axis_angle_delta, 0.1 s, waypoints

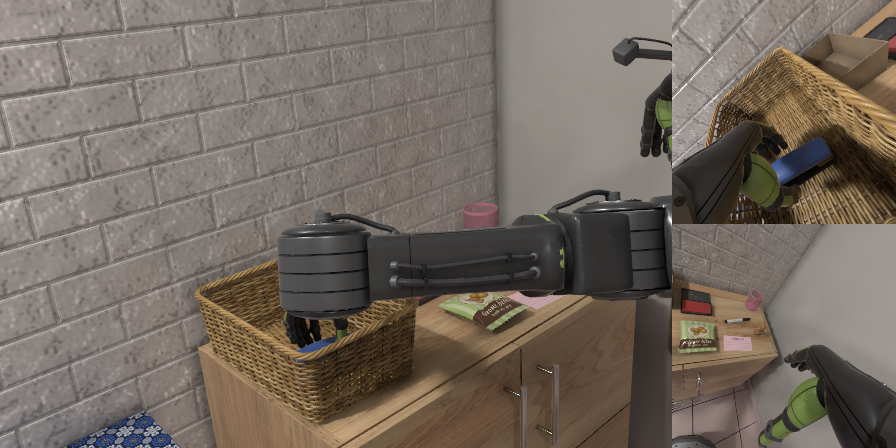R 354 67 325, 0 0 -100, 100 0 0, 96, tips 15 -12 123, 21 106 124, 4 106 125, -13 107 122, -28 104 102. L 304 595 62, 0 0 -100, -71 -71 0, 56, tips 15 -12 124, 21 -83 125, 4 -82 125, -13 -81 122, -28 -81 109. Camera -633 424 591, 94 13 -32, 11 -99 -10

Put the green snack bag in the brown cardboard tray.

right position: -0.1 0.1 0.0
left position: -0.1 0.0 0.0; rotation: 0.00 0.79 0.61 0.1; gripper: 5.9; thumb: 0.0 0.3 0.0; index: 0.0 -0.1 0.0; middle: 0.0 -0.1 0.0; ring: 0.0 -0.2 0.0; little: 0.0 -0.4 0.0
